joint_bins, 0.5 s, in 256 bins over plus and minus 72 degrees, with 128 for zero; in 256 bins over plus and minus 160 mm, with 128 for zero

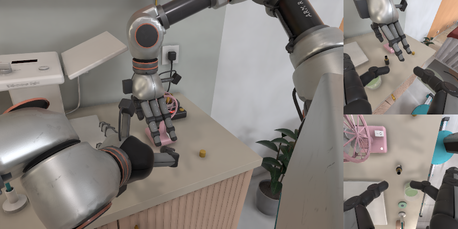R joints -39 137 33 110 -60 66 71, 471 -269 995, -1 -1 -100, -88 48 0, 43, tips 0 -35 134, 23 98 133, 0 26 131, -23 103 129. L joints 92 23 -88 125 -128 34 -45, 384 -149 1032, 19 -89 -40, -98 -20 -1, 48, tips 0 36 134, 23 -103 129, 0 -30 131, -23 -103 129. Torso joints 629. Base. Camera 169 168 1320, 40 -77 -49, -87 -48 4

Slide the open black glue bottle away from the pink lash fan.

116 133 128 125 124 118 125 64 128 132 128 128 127 129 128 127 128 128 128 129 120 131 118 123 116 103 114 88 128 129 128 128 128 128 128 128 129 128 128 128 128 128 128 128
